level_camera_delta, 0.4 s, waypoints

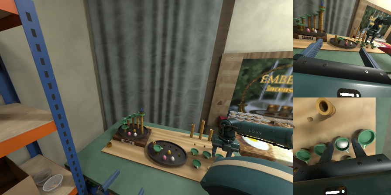R 417 489 425, 0 100 0, 92 0 -39, 54. L -70 418 251, 54 -7 84, 84 0 -54, 110. Base. Head -38 18. Camera 529, 0 31 95, 100 0 0

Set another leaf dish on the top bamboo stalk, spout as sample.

R500500500500500500498 L500500500
